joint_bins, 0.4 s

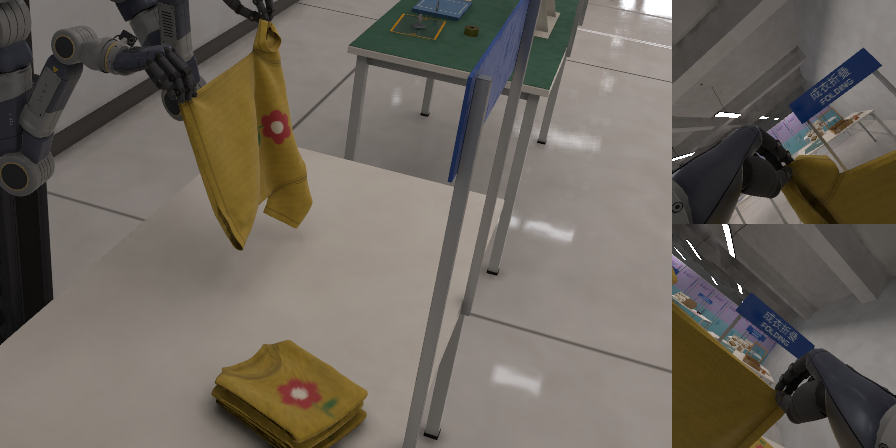R joints 0 13 -11 141 -12 -68 8, 472 -163 411, 77 1 -64, 64 0 77, 0, tips 15 44 122, 20 56 125, 4 53 124, -13 51 121, -28 52 109. L joints -6 40 -16 138 -18 -93 11, 471 133 482, 77 0 -64, -64 0 -77, 0, tips 15 -45 122, 23 -55 126, 3 -53 125, -13 -48 122, -28 -50 109. Torso joints 655. Base. Camera 1262 -1486 1051, -29 82 -50, 91 39 11

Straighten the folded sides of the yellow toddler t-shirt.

128 129 128 126 129 129 128 0 128 128 128 128 128 128 128 128 128 128 128 128 128 128 128 129 127 128 126 129 130 128 0 128 128 128 128 128 128 128 128 128 128 128 128 128 128 128 128 45 128 128
